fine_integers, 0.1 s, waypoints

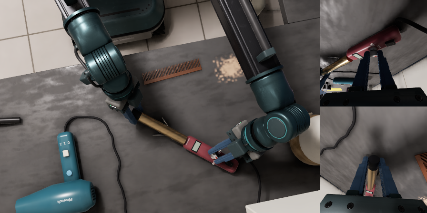R 728 45 36, 37 12 -92, -77 60 -23, 24. L 868 222 51, 20 -48 -85, 93 38 1, 17. Camera 809 87 914, -10 3 -99, 20 98 1
72780,4510,3614,-12544,24421,-934,2386,86783,22214,5148,14810,22036,-4052,1682

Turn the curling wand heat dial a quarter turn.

72714,4518,3687,-12487,24352,-913,0,86807,22288,5034,15085,21882,-4145,3382
